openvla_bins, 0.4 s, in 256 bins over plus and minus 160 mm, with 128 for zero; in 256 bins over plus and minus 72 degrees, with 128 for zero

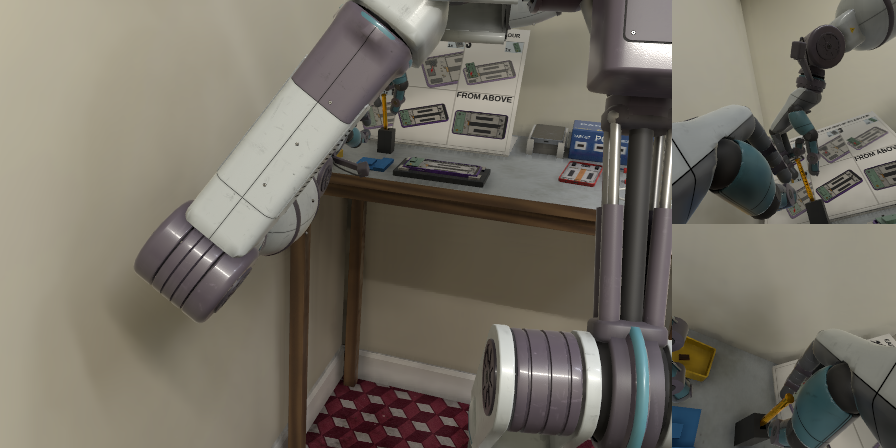R 110 -268 1562, 3 81 58, -70 -40 60, 15, tips 21 33 153, 23 83 155, 9 54 93. L 57 -199 1460, 43 5 90, 1 100 -6, 0, tips 22 -45 154, 25 -71 155, 9 -55 93. Base. Camera 1254, 3 -93 -37

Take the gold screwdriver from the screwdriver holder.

127 128 127 128 128 128 28 128 128 129 128 129 129 128 128 129 128 128 128 128 128 128 1 128 128 128 128 128 128 128 128 128 128 128 128
